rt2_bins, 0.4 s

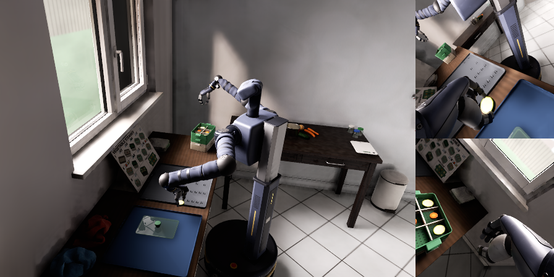R 706 -285 290, 0 0 -100, 61 79 0, 14, tips 15 32 125, 21 61 125, 4 61 126, -12 62 122, -28 63 109. L 98 524 88, -1 0 -100, -26 97 0, 21, tips 15 -22 124, 15 -71 125, 6 -44 63, -10 -41 56, -22 -42 51. Base. Camera -829 1375 1119, 59 -67 -45, -73 -68 5

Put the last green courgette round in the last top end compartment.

0 128 128 128 128 128 128 220 128 128 128 128 128 128 128 128 128 128 128 128 128 128 128 194 83 134 127 128 149 239 128 124 127 128 130 127 128 128 128 128 128 128 128 128 128 128 128 128
